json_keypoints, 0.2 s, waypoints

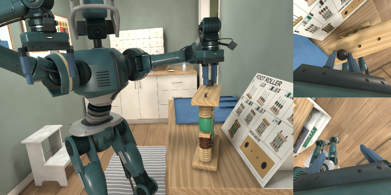R 259 -326 345, 0 0 -100, 0 -100 0, 110. L 505 173 262, 1 -1 -100, -26 -96 1, 35. Base. Camera 841 -560 408, -66 71 -25, 74 67 -7
{"right": {"points": [259.1, -325.9, 465.5, 259.2, -260.9, 345.5, 259.2, -390.9, 345.4]}, "left": {"points": [504.5, 174.3, 381.6, 498.1, 147.0, 261.8, 512.5, 199.7, 261.4]}, "base": [0.0, 0.0, 0.000]}

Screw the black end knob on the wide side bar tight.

{"right": {"points": [259.1, -326.0, 465.5, 259.2, -260.9, 345.5, 259.2, -390.9, 345.5]}, "left": {"points": [504.6, 174.6, 381.6, 498.7, 149.2, 261.8, 512.1, 198.0, 261.4]}}
